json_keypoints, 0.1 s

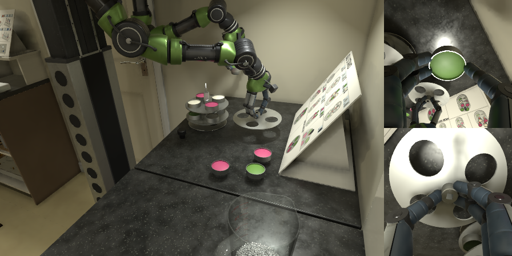R 595 92 938, 1 0 -100, -54 -84 0, 12, tips 0 -15 144, 12 16 146, -12 13 146. L 449 307 1049, 7 -6 -100, 69 73 1, 45, tips 0 32 145, 12 -30 146, -12 -30 146. Base. Camera 771 -762 1353, -41 78 -48, 90 43 -7
{"right": {"points": [594.9, 92.6, 1058.2, 604.1, 105.6, 938.2, 586.9, 78.6, 938.2], "thumb": [0.0, -14.7, 144.0], "index": [11.5, 15.7, 145.5], "middle": [-11.5, 13.1, 146.3]}, "left": {"points": [440.5, 314.2, 1168.5, 471.5, 330.7, 1049.3, 427.0, 283.7, 1048.7], "thumb": [0.0, 31.7, 145.2], "index": [11.5, -30.0, 146.2], "middle": [-11.5, -30.4, 146.5]}, "base": [0.0, 0.0, 0.000]}

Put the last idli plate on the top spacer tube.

{"right": {"points": [586.2, 92.0, 1105.3, 590.9, 100.1, 985.2, 581.6, 82.4, 985.3], "thumb": [0.0, 3.5, 136.1], "index": [11.5, 2.0, 140.4], "middle": [-11.5, -2.2, 139.9]}, "left": {"points": [440.6, 314.0, 1168.7, 466.6, 325.3, 1049.4, 432.2, 288.9, 1049.0], "thumb": [0.0, 20.1, 142.5], "index": [11.5, -20.6, 144.2], "middle": [-11.5, -21.1, 144.5]}, "base": [0.1, 0.1, 0.000]}
